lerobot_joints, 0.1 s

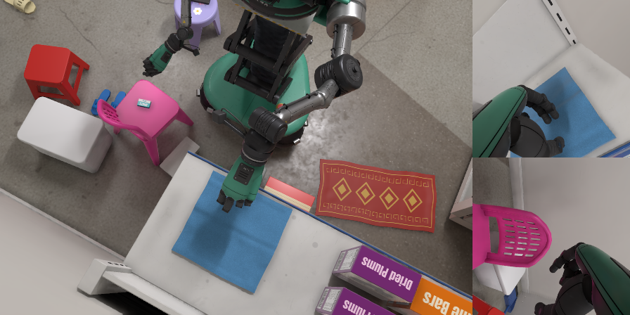R joints -27 36 -17 102 -60 -47 46, 309 -399 578, 20 -76 -61, 96 26 -1, 34, tips 15 13 125, 15 80 126, 7 43 74, -10 40 66, -21 39 60. L joints 108 21 -54 49 52 -83 20, 725 205 1179, 12 0 -99, -99 -2 -12, 27, tips 15 -25 124, 24 -67 125, 6 -68 125, -10 -40 66, -22 -39 60. Torso joints 212. Camera 909 293 2189, -25 -11 -96, -47 88 2
{"right_j1.pos": -27.5, "right_j2.pos": 36.0, "right_j3.pos": -16.7, "right_j4.pos": 101.8, "right_j5.pos": -59.8, "right_j6.pos": -47.3, "right_j7.pos": 45.6, "right_grip.pos": 35, "right_thumb_x.pos": 15.1, "right_thumb_y.pos": 13.1, "right_thumb_z.pos": 124.5, "right_index_x.pos": 15.1, "right_index_y.pos": 80.3, "right_index_z.pos": 125.7, "right_middle_x.pos": 6.5, "right_middle_y.pos": 43.4, "right_middle_z.pos": 73.8, "right_ring_x.pos": -9.7, "right_ring_y.pos": 40.3, "right_ring_z.pos": 65.8, "right_little_x.pos": -21.0, "right_little_y.pos": 38.6, "right_little_z.pos": 59.8, "left_j1.pos": 107.8, "left_j2.pos": 21.2, "left_j3.pos": -54.1, "left_j4.pos": 48.8, "left_j5.pos": 51.8, "left_j6.pos": -83.2, "left_j7.pos": 20.4, "left_grip.pos": 28, "left_thumb_x.pos": 15.1, "left_thumb_y.pos": -25.2, "left_thumb_z.pos": 124.2, "left_index_x.pos": 23.8, "left_index_y.pos": -67.0, "left_index_z.pos": 125.3, "left_middle_x.pos": 6.4, "left_middle_y.pos": -67.6, "left_middle_z.pos": 125.3, "left_ring_x.pos": -10.0, "left_ring_y.pos": -39.8, "left_ring_z.pos": 66.4, "left_little_x.pos": -21.7, "left_little_y.pos": -39.3, "left_little_z.pos": 59.7, "t1.pos": 211.9}

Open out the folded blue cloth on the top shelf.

{"right_j1.pos": -27.5, "right_j2.pos": 35.9, "right_j3.pos": -16.7, "right_j4.pos": 101.9, "right_j5.pos": -59.8, "right_j6.pos": -47.4, "right_j7.pos": 45.5, "right_grip.pos": 35, "right_thumb_x.pos": 15.1, "right_thumb_y.pos": 13.1, "right_thumb_z.pos": 124.5, "right_index_x.pos": 15.2, "right_index_y.pos": 81.1, "right_index_z.pos": 125.7, "right_middle_x.pos": 6.5, "right_middle_y.pos": 43.5, "right_middle_z.pos": 73.7, "right_ring_x.pos": -9.7, "right_ring_y.pos": 40.0, "right_ring_z.pos": 65.7, "right_little_x.pos": -20.7, "right_little_y.pos": 38.6, "right_little_z.pos": 60.0, "left_j1.pos": 110.7, "left_j2.pos": 14.3, "left_j3.pos": -54.7, "left_j4.pos": 41.1, "left_j5.pos": 51.7, "left_j6.pos": -86.5, "left_j7.pos": 20.3, "left_grip.pos": 27, "left_thumb_x.pos": 15.1, "left_thumb_y.pos": -26.2, "left_thumb_z.pos": 124.2, "left_index_x.pos": 23.7, "left_index_y.pos": -67.0, "left_index_z.pos": 125.3, "left_middle_x.pos": 6.8, "left_middle_y.pos": -67.7, "left_middle_z.pos": 125.8, "left_ring_x.pos": -10.0, "left_ring_y.pos": -39.8, "left_ring_z.pos": 66.4, "left_little_x.pos": -21.5, "left_little_y.pos": -39.3, "left_little_z.pos": 59.8, "t1.pos": 211.9}
